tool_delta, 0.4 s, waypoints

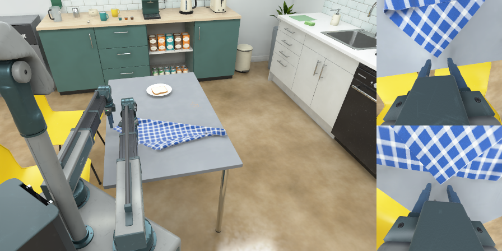R -321 987 1206, 1 100 -1, 85 -1 -52, 41. L -482 988 1349, 0 100 -1, 15 -1 -99, 42. Camera 1763, 0 59 80, 100 0 0

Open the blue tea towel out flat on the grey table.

R505504500 L507493500
